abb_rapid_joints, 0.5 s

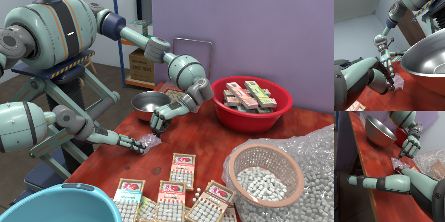R joints 38 76 -59 135 50 -49 22, 408 -242 -18, 6 -5 -100, 76 65 2, 96, tips 109 6 79, 27 145 94, 4 157 96, -18 145 97. L joints 73 -1 -77 41 131 -85 -93, 517 -121 29, -26 -34 -90, 55 72 -43, 0, tips 15 -36 125, 21 -48 121, 6 -44 74, -10 -41 66. Torso joints 230. Camera 816 -736 575, -32 77 -55, 92 39 0
T_ROB_R: MoveAbsJ [37.7,76.0,-58.5,134.6,49.9,-48.9,22.4], vmax, fine, tool0;
T_ROB_R: g_MoveTo 96.0;
T_ROB_R: Set_thumb [108.7,6.3,78.7];
T_ROB_R: Set_index [26.7,145.4,94.3];
T_ROB_R: Set_middle [4.0,157.5,96.2];
T_ROB_R: Set_ring [-17.7,145.0,97.2];
T_ROB_L: MoveAbsJ [72.6,-0.8,-76.7,41.3,130.6,-84.8,-92.8], vmax, fine, tool0;
T_ROB_L: g_MoveTo 0.0;
T_ROB_L: Set_thumb [15.0,-36.2,124.9];
T_ROB_L: Set_index [21.0,-47.6,120.6];
T_ROB_L: Set_middle [6.2,-44.0,73.9];
T_ROB_L: Set_ring [-10.4,-40.6,65.6];
Set_torso [229.9];

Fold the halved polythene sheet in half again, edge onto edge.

T_ROB_R: MoveAbsJ [38.2,75.2,-58.8,134.1,50.8,-50.8,21.7], vmax, fine, tool0;
T_ROB_R: g_MoveTo 95.6;
T_ROB_R: Set_thumb [108.7,6.4,78.6];
T_ROB_R: Set_index [26.8,143.4,96.8];
T_ROB_R: Set_middle [4.4,153.1,101.7];
T_ROB_R: Set_ring [-18.0,144.3,97.5];
T_ROB_L: MoveAbsJ [72.1,0.4,-76.8,43.1,130.2,-85.8,-93.4], vmax, fine, tool0;
T_ROB_L: Set_thumb [16.1,-38.6,124.2];
T_ROB_L: Set_index [20.8,-45.6,119.6];
T_ROB_L: Set_middle [6.2,-43.9,73.9];
T_ROB_L: Set_ring [-10.4,-40.6,65.7];
